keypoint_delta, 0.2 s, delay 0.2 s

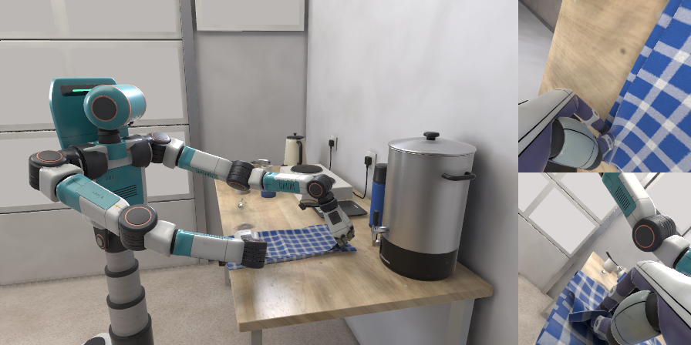R -70 566 996, -6 84 54, -18 -54 82, 0, tips 16 42 123, 21 52 120, 4 47 123, -12 48 120, -28 50 106. L 284 565 1063, 39 82 43, -19 -38 90, 0, tips 19 -55 118, 20 -65 123, 4 -43 121, -12 -51 120, -28 -53 107. Camera 1478, -1 28 96, 100 2 0

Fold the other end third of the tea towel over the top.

R499501499502502497500497504t504534479i499483492m501490495r500501500l500500500 L499500499500500500500500500t501479485i500520494m502507496l500500500
